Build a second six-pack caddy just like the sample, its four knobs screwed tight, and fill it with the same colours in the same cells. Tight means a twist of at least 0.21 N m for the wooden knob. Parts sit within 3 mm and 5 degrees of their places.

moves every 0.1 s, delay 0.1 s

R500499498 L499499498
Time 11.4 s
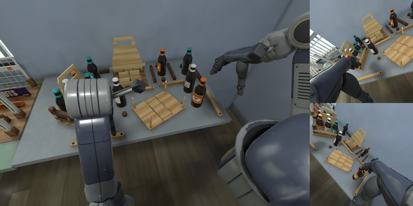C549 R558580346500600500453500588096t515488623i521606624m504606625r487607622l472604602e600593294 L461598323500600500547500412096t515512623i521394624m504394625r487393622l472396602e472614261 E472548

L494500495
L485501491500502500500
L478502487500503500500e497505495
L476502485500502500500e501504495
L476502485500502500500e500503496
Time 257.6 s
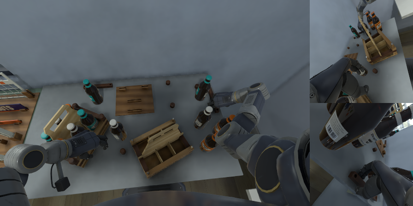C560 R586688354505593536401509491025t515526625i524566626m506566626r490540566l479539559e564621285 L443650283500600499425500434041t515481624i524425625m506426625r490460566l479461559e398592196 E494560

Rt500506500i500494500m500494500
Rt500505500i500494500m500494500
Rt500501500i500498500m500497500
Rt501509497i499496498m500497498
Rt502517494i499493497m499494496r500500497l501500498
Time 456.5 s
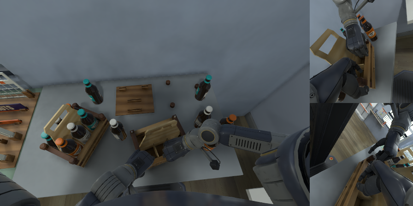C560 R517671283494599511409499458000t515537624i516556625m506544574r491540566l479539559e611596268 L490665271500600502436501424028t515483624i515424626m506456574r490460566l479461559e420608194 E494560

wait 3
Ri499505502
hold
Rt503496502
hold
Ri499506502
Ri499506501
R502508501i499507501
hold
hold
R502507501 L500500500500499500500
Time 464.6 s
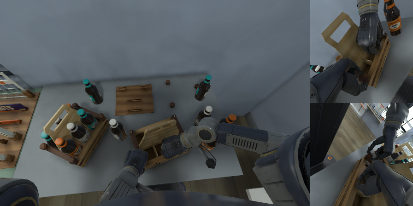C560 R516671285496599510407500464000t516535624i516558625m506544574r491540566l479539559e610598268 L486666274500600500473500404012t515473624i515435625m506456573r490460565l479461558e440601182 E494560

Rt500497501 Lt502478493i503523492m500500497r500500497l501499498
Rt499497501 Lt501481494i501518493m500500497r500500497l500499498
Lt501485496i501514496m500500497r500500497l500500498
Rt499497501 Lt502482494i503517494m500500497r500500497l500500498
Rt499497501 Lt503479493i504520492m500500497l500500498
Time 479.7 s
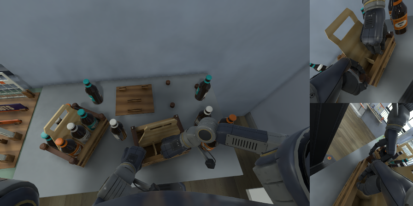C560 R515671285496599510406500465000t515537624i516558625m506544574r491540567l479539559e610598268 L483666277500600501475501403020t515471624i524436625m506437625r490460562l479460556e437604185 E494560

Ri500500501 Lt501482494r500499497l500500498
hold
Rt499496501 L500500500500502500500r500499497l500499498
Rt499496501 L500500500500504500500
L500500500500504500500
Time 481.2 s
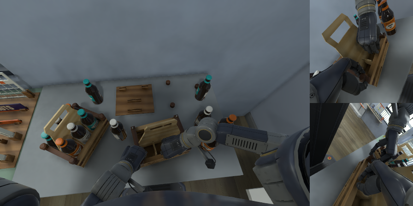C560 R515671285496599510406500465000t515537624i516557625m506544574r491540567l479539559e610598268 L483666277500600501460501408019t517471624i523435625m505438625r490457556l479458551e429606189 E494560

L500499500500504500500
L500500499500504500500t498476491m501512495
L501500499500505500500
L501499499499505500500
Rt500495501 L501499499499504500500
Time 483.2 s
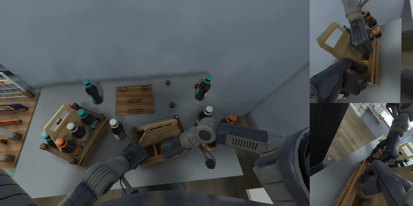C560 R515671285496599510407500464000t515536624i516557625m506544574r491540567l479539559e610598268 L483666277501600501436501424017t516469624i524435625m506440625r490457556l479458551e416609198 E494560

L502499499500502500500t497478491m499508496
hold
L502499498500502500500
Rt501496502 L502499499500503500500
Ri499505502
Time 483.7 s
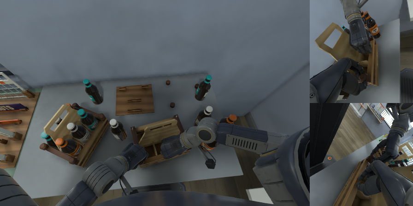C560 R515671285496599510407500464000t515536624i516557625m506544574r491540567l479539559e610598268 L483666277500600501434501425017t516469624i524435625m505441625r490457556l479458551e415609198 E494560

L502499499499502500500
Rt501495501 L502499499500502500500
L502499498500503500500t496478492
R504508501t501495501 L502499498500505500500
R504508501t501495501 L502499499499505500500
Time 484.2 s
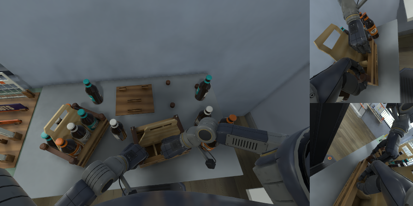C560 R515671285496599510407500464000t515537625i516557626m506544574r491540567l479539559e610598268 L483666277500600501432501427017t516469624i524435625m505441625r490457556l479458551e415609199 E494560

Ri499506501 L502499499499505500500
L502499498500504500500
hold
L502499498500502500500m501506497
Rt501495501
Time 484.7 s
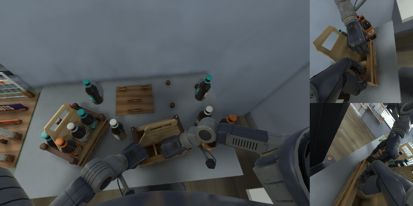C560 R516671285496599510407500464000t515536625i516557626m506544574r491540567l479539559e610598268 L483666277500600501427501431017t516469624i524435625m505441624r490457556l479458551e413610201 E494560

L502499499500503500500
hold
L502499498499502500500
L502499498499502500500
Ri499506501 L502499498500503500500
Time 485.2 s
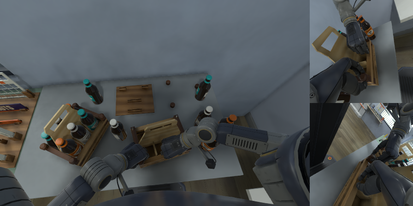C560 R516671285496599510407500464000t515536624i516557625m506544574r491540567l479539559e610598268 L483666277500600501426501433017t516470624i524435625m506441624r490457556l479458551e412610202 E494560

hold
L502499498500502500500
L502499498499502500500
Rt502495501 L501499498499502500500
R503508501
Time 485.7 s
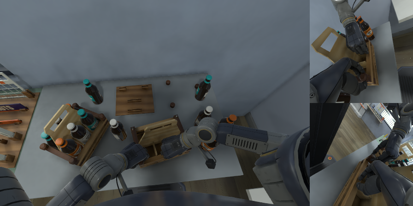C560 R516671285496599510407500464000t515537624i516558625m506544574r491540567l479539559e610598268 L483666277500600501424500435017t516470624i524435625m506441624r490457556l479458551e412610203 E494560

Rt502494501
Lt495478492i498515495m500505498
hold
hold
R504508501t502495501 Lt502481494i498518494m499507498
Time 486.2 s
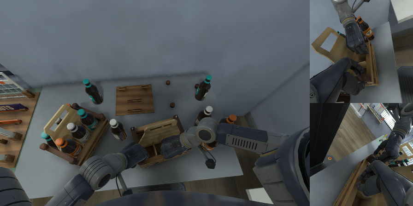C560 R515671285496599509407500464000t515536624i516557625m506544574r491540567l479539559e610598268 L483666277500600501424501436010t507464622i524435625m506442624r490457556l479458551e411610203 E494560

Ri499506502 Lt508485496i498519494m499507498
Lt512485495i498514496m499508496
Lt511486495i497514496m500508496
Rt501497501 L500500497m500508496
Rt501498501
Rt501499501 L500500499500500500500t511485494i498515495m499509496
hold
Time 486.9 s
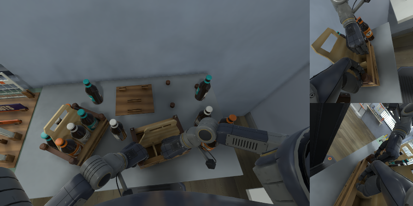C560 R515671285496599509407500464001t516535624i516558626m506544574r491540567l479539559e610598268 L483665278501600501423501436000t507457620i524439625m506447624r490457556l479458551e411611204 E494560

Rt501499501 Lt510484494
Rt501499501 Li497515495
Rt501500501i499505502
Lt509492498i498509497m500503498r500500502l500500501
Rt500499500 Lt508509502i499497499m500490501r500502506l501503503
R502508502i499505501 Lt506521504i500488500m500485501r500502505l501503506
Lt506524503i500487500m500484501r500502507l500502506
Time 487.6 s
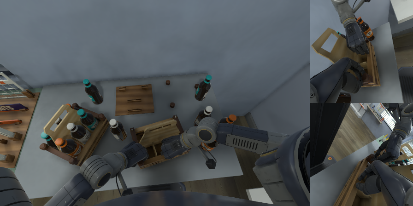C560 R516671285496600509407500464000t516535625i516557626m506544574r491540567l479539559e610598268 L483665278500600501423501436012t509464622i524436625m506439624r490459561l479461554e411611204 E494560

Rt500501500i498505500 Lt508522502i500489500m500487501r500501505l500500505
Lt504510501i499496500
Lt501502500
Lt499498500
Lt499497500
Ri499503501
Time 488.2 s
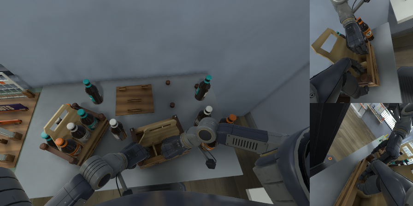C560 R516671285497599509407500464000t515536625i516559626m506544574r491540567l479539559e610598268 L483665277500600501423501436041t515482624i523425626m506426625r490460566l479461559e411611204 E494560

Rt500500499
hold
Rt500501499 L500499501
L500491500
R503508503 L500482499
Rt500500501i499504501 L497477498
R503509503 L492477497499500500500
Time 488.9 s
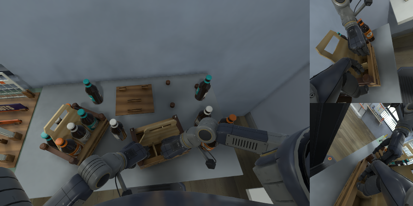C560 R515671285496599509407499464000t515536624i516557625m506544574r491540567l479539559e610598268 L483660277500600501423501436040t515481624i523425626m506426625r490460566l479461559e411610203 E494560

L484481495
L478486492
L477490492
R503508503 L480492494
Rt500498500 L488495497
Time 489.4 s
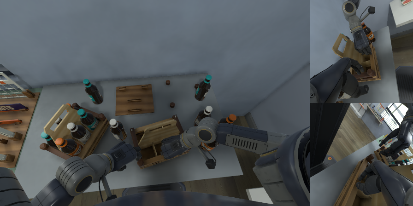C560 R515671285496599509407500464000t515537624i516557626m506544574r491540567l479539559e610598268 L474652274501600500423501436040t515481624i523425626m506426625r490460566l479461559e406602198 E494560

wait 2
R503508503t499498500
hold
R503509503
Ri499505501 L500501500
hold
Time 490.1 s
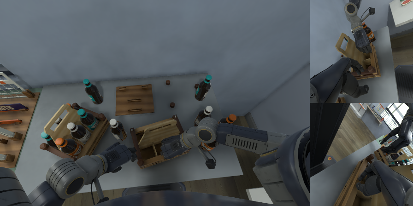C560 R515671285496599509407499464000t515536624i516557625m506544574r491540567l479539559e610598268 L471651273500600500423501436040t515481624i523425626m506426625r490460566l479461559e404598196 E494560

L500501501
hold
Rt500499501
hold
R504508502
R504508500
R505508497
R506508495
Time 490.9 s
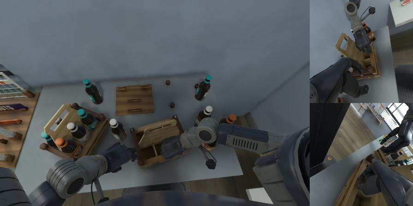C560 R516671285496599510407500464000t515537624i516558625m506544574r491540567l479539559e610598268 L471651273500600500423500436040t515481624i523425626m506426625r490460566l479461559e404598196 E494560

R507508493
R507508492
R507508491i499503501
R508508490t502498500
R507507492t504498501i499502501
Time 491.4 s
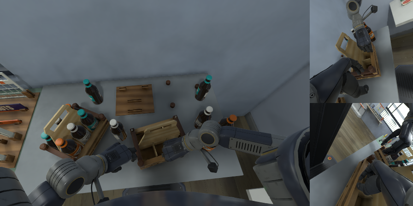C560 R517671282496599510406500465000t511537624i516560626m506544574r491540567l479539559e612596265 L472651273501600500423500436040t515481624i523425626m506426625r490460566l479461559e404598196 E494560

R506507493t507497501
R505505494i500497499
R504505494
R502503495t500501500
R501504497t498502500i500499500 L500500499
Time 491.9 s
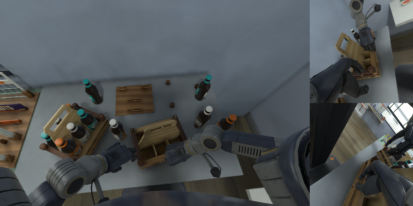C560 R519673279497599510407501464002t517535625i516559626m506544574r491540567l479539559e612595264 L471651273500600500423500436040t515481624i523425626m506426625r490460566l479461559e404598196 E494560

R500506499i500499500
R499506499
R500505499
hold
hold
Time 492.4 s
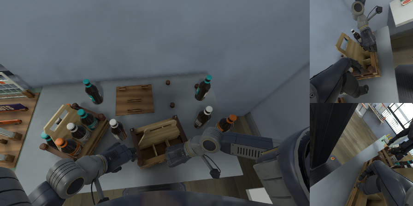C560 R520676278497599510407501464000t515536625i516558626m506544574r491540567l479539559e612596264 L471651273500600500423500436040t515481624i523425626m506426625r490460566l479461559e404598196 E494560

hold
R500497500 L503501500500496500500
R500494500 L505503500500491500500
R500492499 L507504500500489500500
R501492499 L508504500500488500500
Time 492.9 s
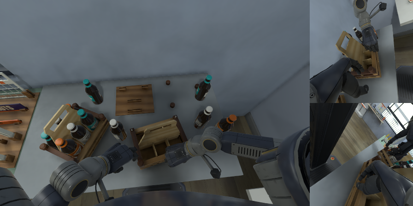C560 R520674278497599510407501464000t515537625i516558626m506544574r491540567l479539559e613595264 L473652273500600500431500428040t515481624i523425626m506426625r490460566l479461559e409600192 E494560

R501491499 L509504501500486500500
R500491500 L509504502500485500500
R500491501 L509504501500485500500
R501491501 L509505501500484500500
R502492501500499500500 L510505501500484500500
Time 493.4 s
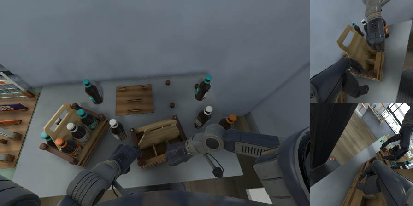C560 R520670279497599510407501464000t515537625i516558626m506544574r491540567l479539559e614593264 L478654274500600500451500413040t515481624i523425626m506426625r490460566l479461559e422601186 E494560

R503493501500498500500 L509505501500485500500
R503494503500498500500 L508507501500488500500
R504495504500497501500 L507510500500492500500
R504497504500497501500 L506512500
R503498504500498500500 L505512499501499500500
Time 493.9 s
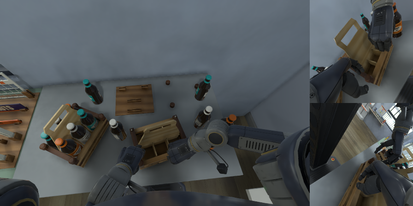C560 R522666280496599510408500460000t515537625i516558626m506544574r491540567l479539559e615589266 L483659274500600500471500404040t515481624i523425626m506426625r490460566l479461559e439600181 E494560

R502498502 L503508499
hold
hold
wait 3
R499501499 L499499499
hold
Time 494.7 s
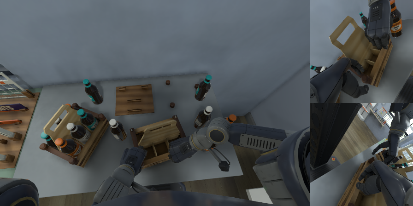C560 R523666281496599510409500459000t515537625i516558626m506544574r491540567l479539559e616588267 L484661274500600500472500404040t515481624i523425626m506426625r490460566l479461559e440599181 E494560

L499500499
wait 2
R499500500
L500502500
L500505500
L500506500
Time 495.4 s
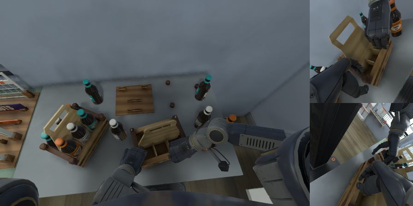C560 R523666281496599510409500459000t515537625i516558626m506544574r491540567l479539559e615588267 L484662274500600500472500404040t515481624i523425626m506426625r490460566l479461559e440600181 E494560

L500506500
L500505500499500500500
L500505500
L500505501
L500504501
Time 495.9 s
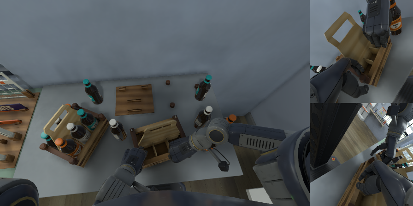C560 R523666281496599510409500459000t515537625i516558626m506544574r491540567l479539559e615588267 L484665274500600499472499404040t515481624i523425626m506426625r490460566l479461559e440601182 E494560

L500502500
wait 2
L499500499t500495500i500505500m500505500
hold
Lt500495500i500506500m500505500
Lt500495500i500506500m500505500
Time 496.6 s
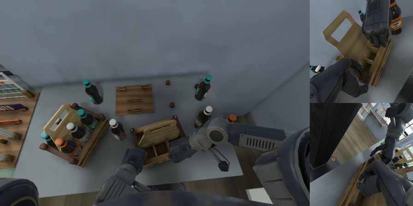C560 R523666281496599510409500459000t515537625i516558626m506544574r491540567l479539559e615588267 L484666275500600499472499404033t515477625i523429626m506430625r490460566l479461559e440601182 E494560

Lt500496500i500506500m500505500
Lt500495500i500506500m500505500
Lt500495500i500506500m500505500
Lt500498499i500502499m500501499
Lt501491497i499505498m500504498r500500499l500500499
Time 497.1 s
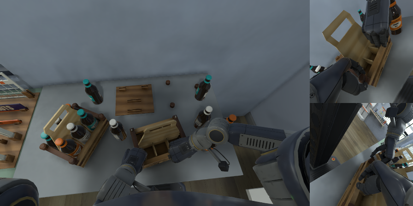C560 R523666281496599510409500459000t515537625i516558626m506544574r491540567l479539559e615588267 L484666275500600500472500404022t515473625i524437626m506436626r490460566l479461559e440601182 E494560

Lt501482494i499508497m500507496r500500497l500500497
Lt502478493i498511497m500510496
Lr500500497l501500497
Lm499510496r500500497l501499498
Li499511496l500499498
Lr500500497l500500498
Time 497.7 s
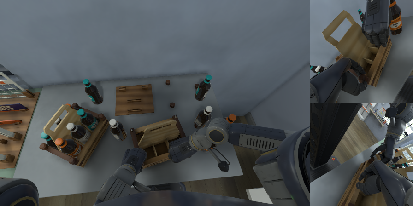C560 R523666281496599510409500459000t515537625i516558626m506544574r491540567l479539559e615588267 L484666275500600500472499404019t515471624i524438625m506436625r490460561l480460555e440601182 E494560

Ll500500498
Li498510497r500499497l500500498
hold
hold
L500499499r499499499l500499499
L502499498
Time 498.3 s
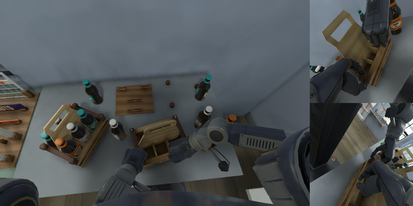C560 R523666281496599510409500459000t515537625i516558626m506544574r491540567l479539559e615588267 L484666275500600500472499404019t515471624i524438625m506436625r490459557l479460552e440601182 E494560

L503499496
L505499495r500499499l500499499
L505499495
L505499495
L504499495
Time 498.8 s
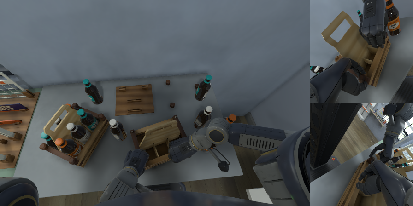C560 R523666281496599510409500459000t515537625i516558626m506544574r491540567l479539559e615588267 L487666273500600500472500404019t516471624i524438625m506437625r490458556l479458551e442600181 E494560

L504499496
L504499496
L504499495
L503499495t500480493i498511496r500499500
L503499495
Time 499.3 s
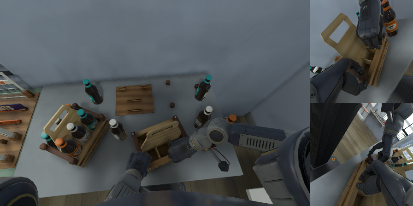C560 R523666281496599510409500459000t515537625i516558626m506544574r491540567l479539559e615588267 L489666271500600500472500404019t517471624i524437626m506437625r490458556l479458551e443598180 E494560

L504499495
L504499495
L503499496t499480494
L503499496
L504499495
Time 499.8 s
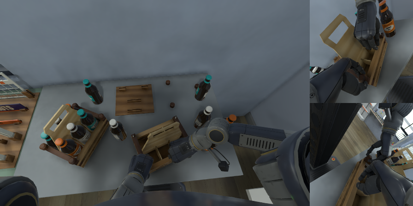C560 R523666281496599510409500459000t515537625i516558626m506544574r491540567l479539559e615588267 L491666269500600500472500404019t517470624i523437625m505437625r490457556l479458551e445596178 E494560

L504499495t498481493
L504499495
L503500496
L502499497
Lt497481494m501509497
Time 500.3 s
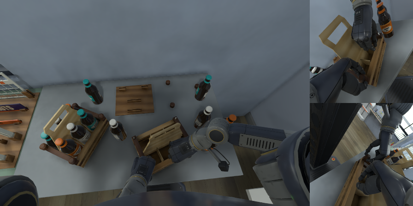C560 R523666281496599510409500459000t515537625i516558626m506544574r491540567l479539559e615588267 L493666267500600500472500404019t517470624i523437625m505437625r490457556l479458551e447594177 E494560

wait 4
L500499498t496480493
hold
hold
hold
R497502500500498500500
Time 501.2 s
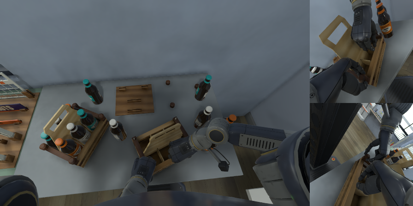C560 R523666281496599510409500459000t515537625i516558626m506544574r491540567l479539559e615588267 L493666267500600500472499404019t517471624i523437625m506437625r490457556l479458551e447594177 E494560

R496505500500497500500
R495506501500497500500 Lt495480493
R496506501500497500500
R498506500
R500505499
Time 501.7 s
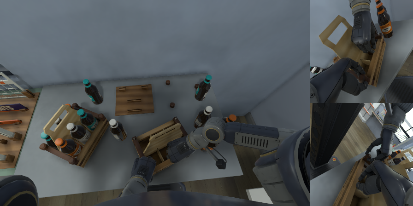C560 R521669281495599509411500455000t515537625i516558626m506544574r491540567l479539559e614590270 L493666267500600500472499404019t517471624i523437625m506437625r490457556l479458551e447594177 E494560

R500503499
hold
hold
R499500499 Lt494480493
R499503499
R500506500
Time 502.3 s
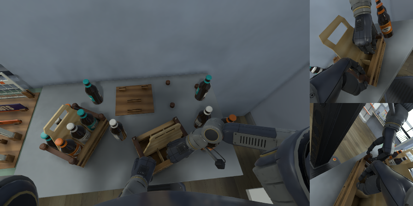C560 R521670281495599509411500455000t515537625i516558626m506544574r491540567l479539559e613591270 L493666267500600500472499404019t517471624i523437625m506437625r490457556l479458551e447594177 E494560

R500506500
R500508500
hold
Rt500500499
R501509500i500501500
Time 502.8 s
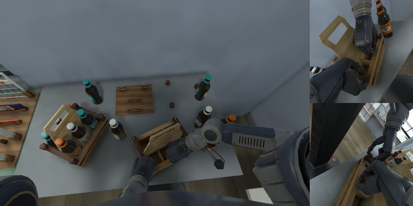C560 R521671282495599509411500455000t515536625i516557626m506544574r491540567l479539559e613591271 L493666267500600500472500404019t515471624i523437625m506436625r490457556l479458551e447594177 E494560

R501508500
hold
Rt500502500
R501508500
R501509500i499503501
Rt500503500
R501508500
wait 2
Lt496477492i499512496m499511495
Ri500503501 Lt497469487i498516494m499515493
Rt501503500 Lt498468487i498517494m499516493
Lt498468486i497518493m500517492
hold
Ri499503501 Lt498467486i497517494
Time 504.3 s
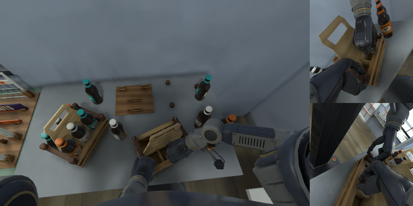C560 R521671282495599509411500455000t515536625i516557626m506544574r491540567l479539559e613591270 L493666267500600500472500404018t515470624i524438625m506437625r490457556l479458551e447594177 E494560

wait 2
Rt501502499 L499499500500504500500
Ri500504501 L499499500500506500500
L499499500500507500500
Rt501503499i499505501 L500499500500508500500
L500499500500508500500
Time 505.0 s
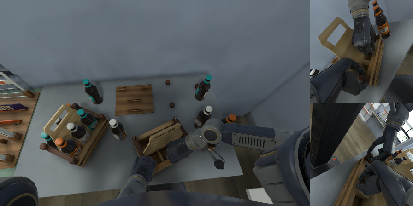C560 R521671282495599509411500455000t515536624i516556625m506544574r491540567l479539559e613591270 L493666267499600500465500406018t516470624i525438625m507437625r490457556l479458551e441597179 E494560

L500499500500508499500
L500499500500506499500
L500499500500504500500
Rt501504499 L500499500500503500500
Ri499506501 L500499500500503500500
